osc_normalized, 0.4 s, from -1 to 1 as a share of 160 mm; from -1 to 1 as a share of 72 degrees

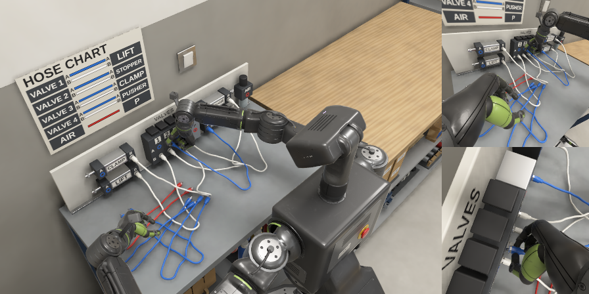R 674 58 100, 38 59 -72, -3 -76 -64, 3, tips 14 33 107, 18 57 108, 7 46 62, -10 43 55, -22 42 50. L 362 344 184, -17 -65 -74, -97 26 0, 14, tips 15 -27 125, 15 -68 125, 6 -44 75, -10 -40 66, -21 -39 59. Base. Camera -284 616 1147, 55 -46 -70, -67 -74 -4

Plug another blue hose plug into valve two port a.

[0.007, 0.011, 0.004, 0.000, 0.000, 0.000, 1.00, 0.004, 0.030, -0.020, 0.005, -0.024, -0.023, 0.000, 0.000, 0.000, 0.000, 0.000, 0.000, 0.000, 0.000, 0.000, 0.000, 0.000, 0.000, 0.000, 0.000, 0.000, 0.72, 0.000, 0.000, 0.000, 0.000, 0.000, 0.000, 0.000, 0.000, 0.000, 0.000, 0.000, 0.000, 0.000, 0.000, 0.000, 0.000, 0.000, 0.000]
